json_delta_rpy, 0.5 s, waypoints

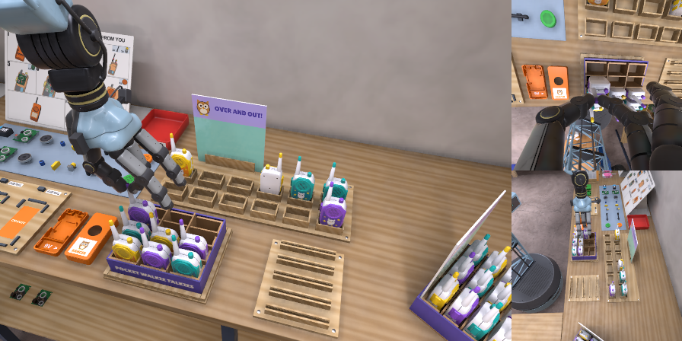R 547 325 173, 6 -10 -99, 46 -88 12, 2, tips 0 -15 175, 30 94 177, 0 10 178, -30 94 177. Camera 341 -167 650, 57 48 -67, 66 -75 3

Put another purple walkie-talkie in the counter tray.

{"arm": {"position": {"x": 0.0, "y": 0.0, "z": -30.0}, "rotation": {"roll": 0.3, "pitch": 0.5, "yaw": -0.3}, "grip": 0.00, "thumb": {"thumb_x": 0.0, "thumb_y": 12.6, "thumb_z": -5.1}, "index": {"index_x": 0.0, "index_y": -1.1, "index_z": 0.0}, "middle": {"middle_x": 0.0, "middle_y": -19.0, "middle_z": -8.9}, "ring": {"ring_x": 0.0, "ring_y": -0.1, "ring_z": 0.1}}}
